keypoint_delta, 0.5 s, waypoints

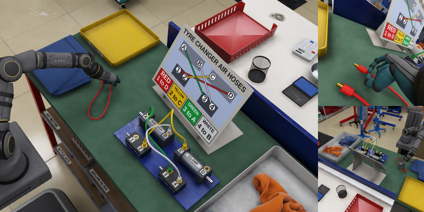R -163 1296 1103, 2 98 21, 98 2 -19, 0, tips 16 30 91, 18 45 93, 6 38 53. Base. Camera 1315, 3 80 61, 100 -4 0

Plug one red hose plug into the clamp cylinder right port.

R505467556438495448434502472t499508496i499493496m500500500 B500500500
